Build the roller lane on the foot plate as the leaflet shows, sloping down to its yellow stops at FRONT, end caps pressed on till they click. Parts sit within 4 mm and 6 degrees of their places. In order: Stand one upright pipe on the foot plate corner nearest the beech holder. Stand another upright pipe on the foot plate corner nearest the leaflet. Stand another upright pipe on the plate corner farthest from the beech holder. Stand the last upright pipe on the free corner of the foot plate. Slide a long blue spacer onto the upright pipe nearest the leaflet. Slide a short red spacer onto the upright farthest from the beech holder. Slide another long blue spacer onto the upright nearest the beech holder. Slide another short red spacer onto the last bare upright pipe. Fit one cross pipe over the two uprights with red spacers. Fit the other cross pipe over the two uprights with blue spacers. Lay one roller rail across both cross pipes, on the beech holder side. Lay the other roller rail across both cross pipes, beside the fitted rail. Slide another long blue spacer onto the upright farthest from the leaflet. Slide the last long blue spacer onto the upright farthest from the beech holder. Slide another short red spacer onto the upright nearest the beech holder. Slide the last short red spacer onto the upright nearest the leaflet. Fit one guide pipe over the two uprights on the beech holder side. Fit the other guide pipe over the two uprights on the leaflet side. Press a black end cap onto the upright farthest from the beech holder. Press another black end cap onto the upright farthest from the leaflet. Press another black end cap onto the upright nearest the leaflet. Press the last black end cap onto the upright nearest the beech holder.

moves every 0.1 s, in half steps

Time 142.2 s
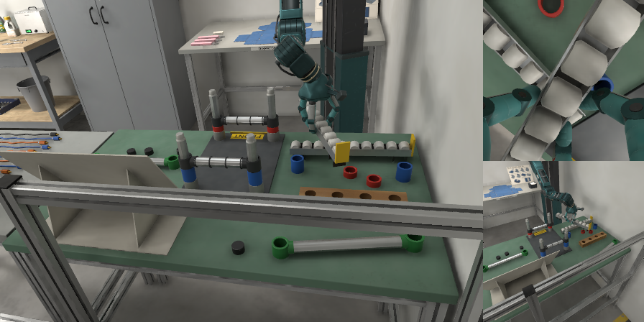C533 R541633492500600500401500486037t500465653i520512650m481511651e533581555

Ri499487497m507485494
Ri499487497m507485494
Ri499487497m507485494
Ri499487497m507485494
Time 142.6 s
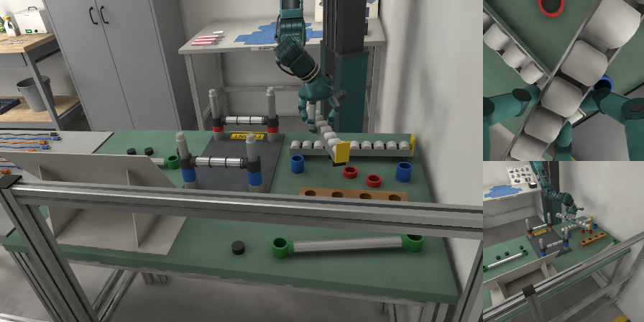C533 R541633492500600500401500487037t500465653i520512650m481511651e533581555

Ri499487497m507485494
R498494499497500501500i499487497m507485494 B500500500
R487480484485496504500i499487497m507485494
R472466466472492509500i499487497m507485494
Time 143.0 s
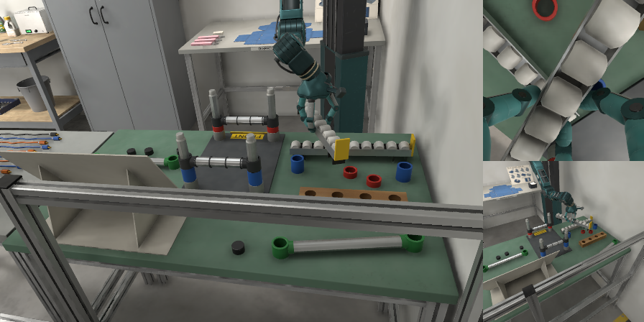C533 R540631490499600495401498485037t500465653i520512650m481511651e533582555

R448452452455484520500i499487497m507485494
R428446445443474529500i499487497m507485494
R420442447442464538500i499487497m507485494
R418440453448460544500i499487497m507485494
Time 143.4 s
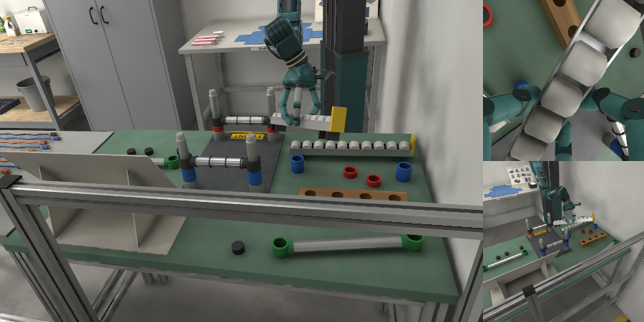C533 R526620478485589458408472474037t500465653i520512650m481511651e531585559

R419440463456456550500i499487497m507485494
R421440470464452553500i499487497m507485494
R427444476473450557500i499487497m507485494
R429450483481448560500i499487497m507485494
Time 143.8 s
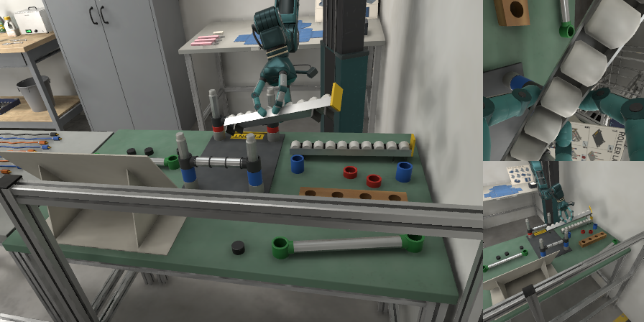C533 R507606469476563426444429458037t500465653i520512650m481511651e528586562

R434458491491448559500i499488497m507485494
R439466497501446559500i499488497m507485494
R443474502509446557500i499488497m507485494
R447484507517446556500i499488498m507485495
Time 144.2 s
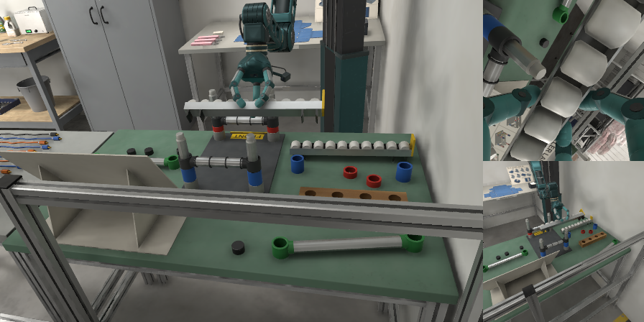C533 R495600468482554418491416446037t500465653i520512650m481511651e524585561

R449496514527446553500i499488498m507485495
R454506521535444548500i499488498m507485495
R452510530541446543500i499487497m507485494
R453514536545446541500i499487497m507485494
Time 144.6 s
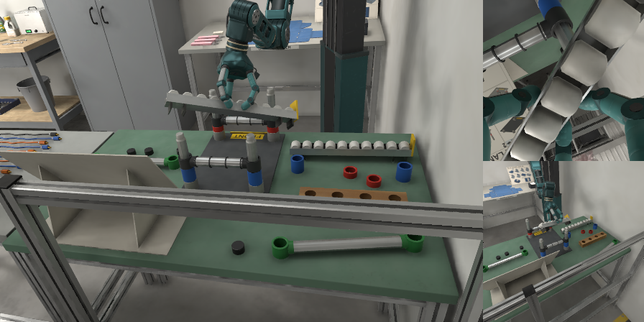C533 R485601473492568427543436436037t500465653i520512650m481511651e519581558

R455518540548448536500i499487497m507485494
R459520545552448531500i499487497m507485494
R469522549556448529500i499487497m507485494
R482528551555448526500i499487497m507485494
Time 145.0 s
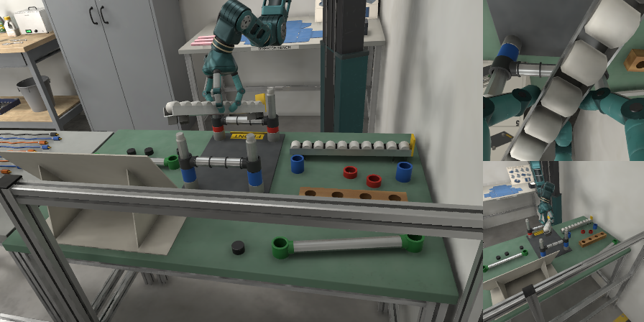C533 R475607484497591459582479446037t500465653i520512650m481511651e516576554

R514540551550452520500i499487497m507485494
R544552550541456514500i499487497m507485494
R566562546530464509500i499487497m507485494
R575564540522472503500i499487497m507485494
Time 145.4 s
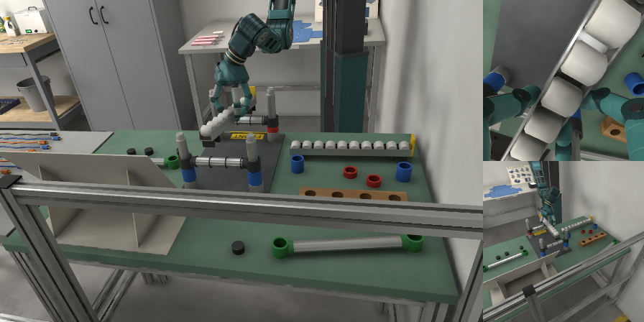C533 R485620495497599485595499470037t500465653i520512650m481511651e522581557

R559556534516482501500i499487497m507485494
R536542525513490499500i499487497m507485494
R515522513i499487497m507485494
Ri499487497m507485494
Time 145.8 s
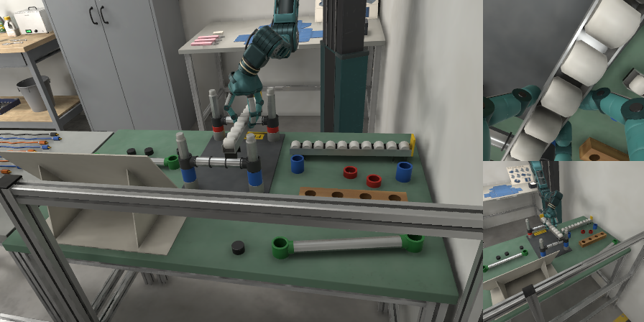C533 R492627499498600492597500477037t500465653i520512650m481511651e527586562

Ri499487497m507485494
Ri499487497m507485494
R501498503i499487497m507485494
R501498503i499487497m507485494
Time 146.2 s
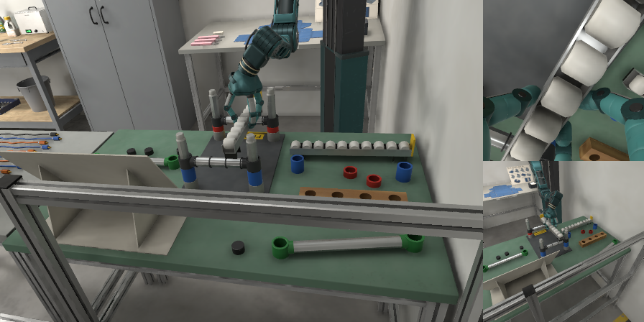C533 R492627499498600492597500476037t500465653i520512650m481511651e527586562

R502504501502500501500i499487497m507485494
R502516501504500505500i499487497m507485494
R502526501503498507500i499487497m507485494
R502526501i499487497m507485494
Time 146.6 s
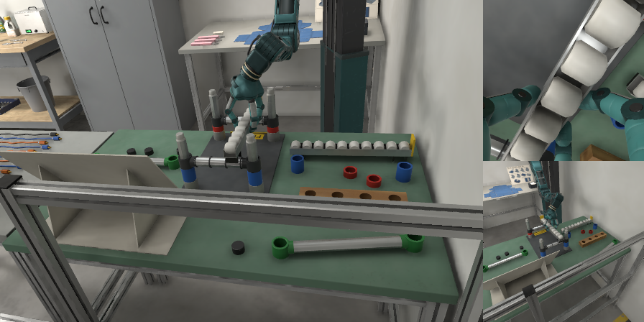C533 R492632499495600493597503477037t500465653i520512650m481511651e528586562

R502524501i499487497m507485494
R500522500i499487497m507485494
R500516500i499487497m507485494
Ri499487497m507485494
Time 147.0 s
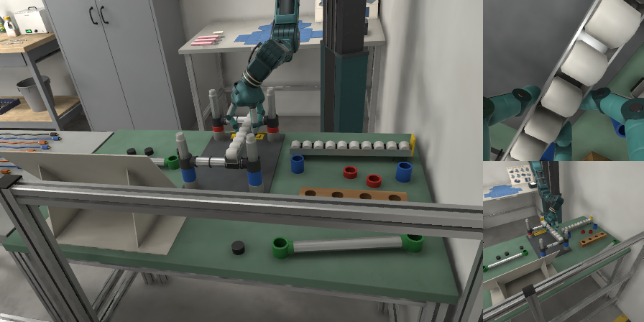C533 R492636499495600493597503477037t500465653i520512650m481511651e528587563

Ri499487497m507485494
Ri499487497m507485494
Ri499487497m507485494
R500502500t500512496i498495499m504494498
Rt500501500i499500500m501500500
Rt500499500i501501500m499501500
Rt500499500i502501500m498501500
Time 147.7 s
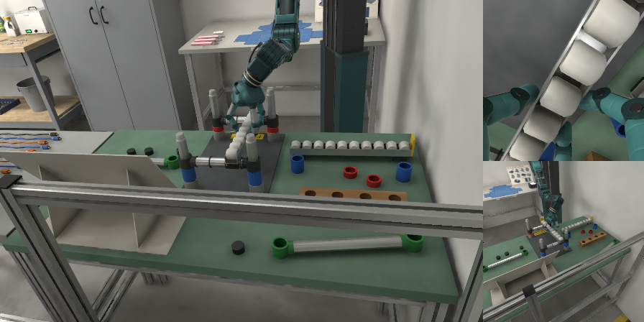C533 R492636499495600493597503477040t500462653i521512650m480512651e528587563

Rt500499500i503501500m498501500
Rt500498500i503502500m497502500
Rt500492499i512507501m486508501
Rt500491499i513508502m482510501
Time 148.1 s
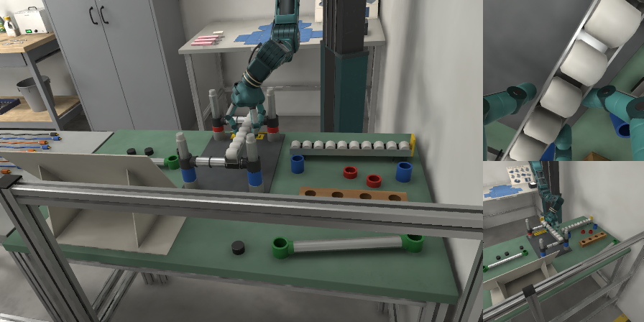C533 R492636499495600493597503477054t500457653i528516651m473516651e528587563

Rt500495500m486508501
Rt500501500m494503500
R500484500t500504500m499500500
R500456500
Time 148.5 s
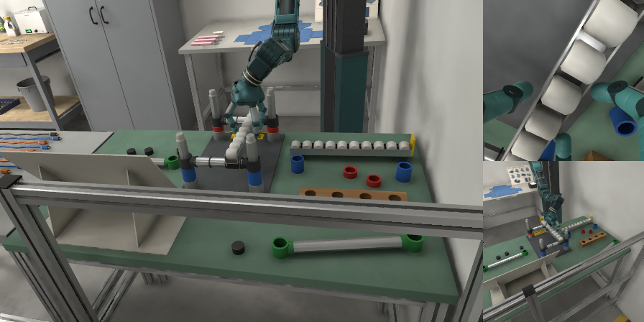C533 R492635499495600493597503477069t500456652i536521652m463521652e528587563

R508438498500496500500
R526438498501484498500
R557456495504464498500t500499500i502501500m499500500
R591480492506442499500
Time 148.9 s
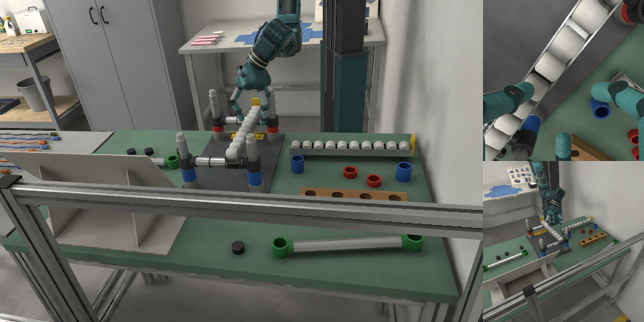C533 R500623499497600494600503496068t500457652i536521652m463521652e530587562

R616500490506428499500
R631508491504420498500
R632516492504418498500
R631524493503420499500
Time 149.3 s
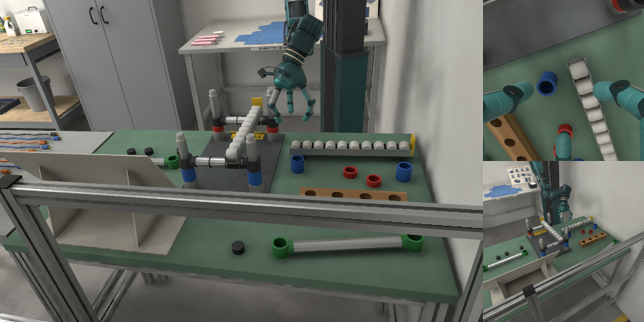C533 R527625497500600497586502551070t500456652i537522652m463522652e540591568

R631534493503422499500
R627544496503424499500
R620552495503428499500
R613556498503434499500
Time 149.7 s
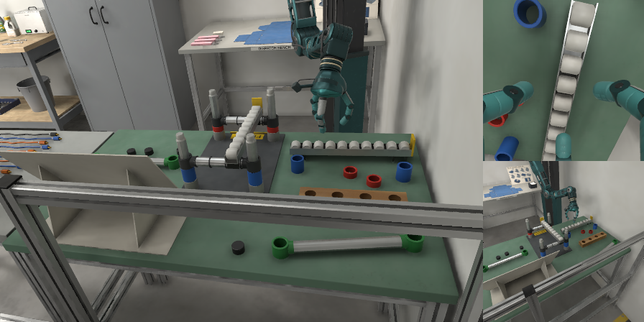C533 R554634496500600499546501589070t500456652i537522652m463522652e548594574

R592552501502446501500
R568542503500460500500
R540528501499474497500
R517512500
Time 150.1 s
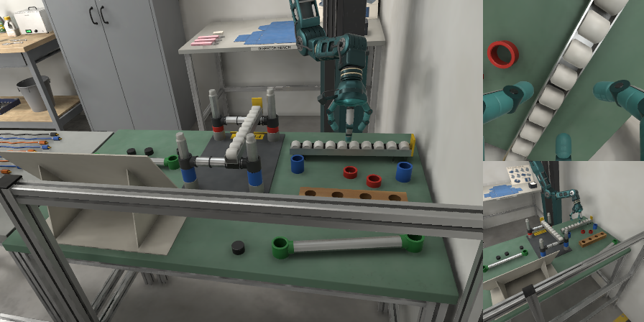C533 R567642496499600500521500598070t500456652i537522652m463522652e552595576

hold
hold
R500518500
R500538500
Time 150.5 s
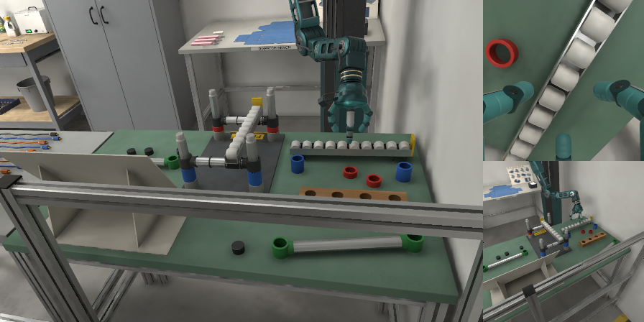C533 R567643496500600500521500598070t500456652i537522652m463522652e552595576

R500552500
R498554499
R498548499
R500536500
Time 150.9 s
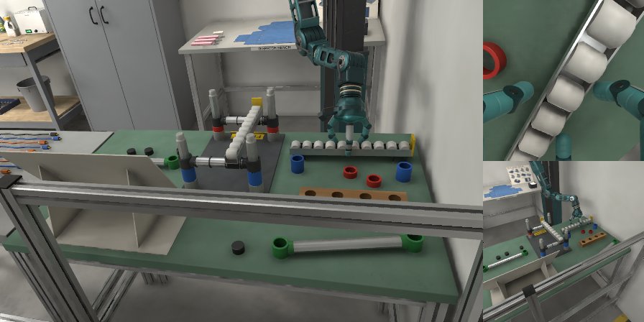C533 R567655496500600500521500598070t500456652i537522652m463522652e551595577

R500520500
hold
hold
Rt500502500i498499500m502499500
Rt500505500i496498500m504498500
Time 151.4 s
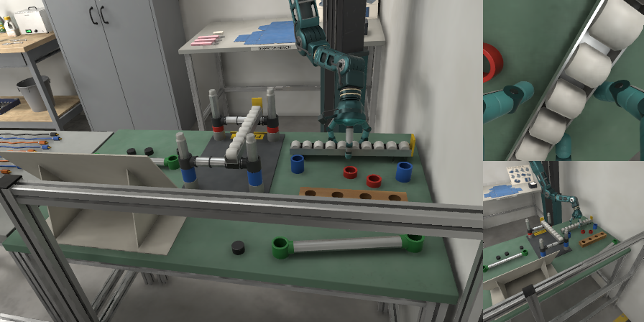C533 R567657496500600500522500598068t500457652i537521652m463521652e551595577

hold
Rt500505500i496498500m504498500
Rt500505500i496498500m504498500
Rt500505500i496498500
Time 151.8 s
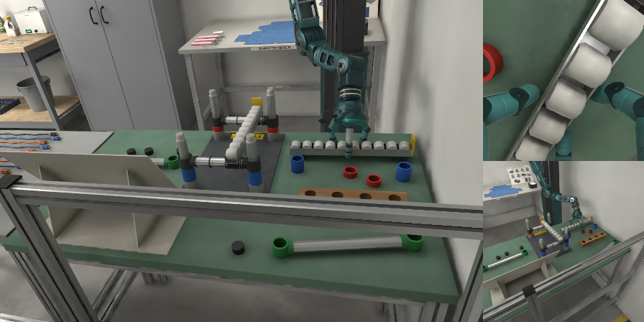C533 R567657496500600500522500598057t500464652i532519652m468519652e551595577

Rt500505500i496498500m504498500
Rt500505500i496498500
Rt500505500i496498500m503498500
Rt500499500i501500500m504498500
Rt500499500
Rm504498500
Rm504498500
Rm504497500
